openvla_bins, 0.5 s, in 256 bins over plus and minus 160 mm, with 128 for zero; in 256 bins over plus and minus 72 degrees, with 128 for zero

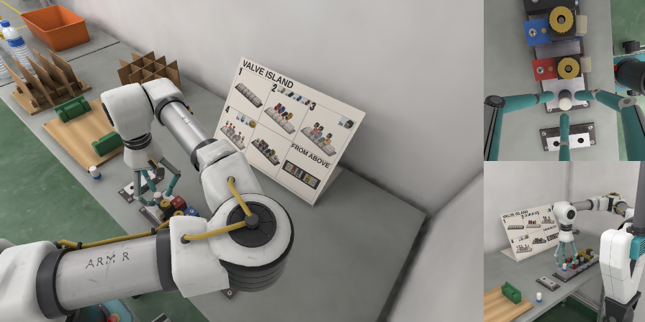R -228 91 740, -2 66 75, -98 12 -13, 36, tips 0 -24 199, 21 12 200, -21 12 200. Base. Camera 696, 2 -66 -75

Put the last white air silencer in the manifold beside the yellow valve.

120 108 109 129 123 123 62 128 126 129 130 129 128 126 130 128 128 128 128
